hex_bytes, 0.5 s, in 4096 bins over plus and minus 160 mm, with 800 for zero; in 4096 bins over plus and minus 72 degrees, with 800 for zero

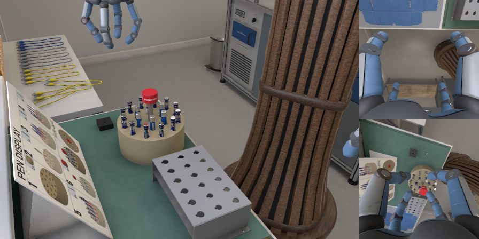R -195 333 940, 0 100 0, 100 0 -8, 67, tips 0 -43 178, 43 0 178, 0 44 179, -43 0 179. L 395 333 382, 0 100 0, -95 0 32, 195, tips 0 110 179, 110 0 179, 0 -110 179, -110 0 179. Camera 1482, 1 56 83, 100 -1 0

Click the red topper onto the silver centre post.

done
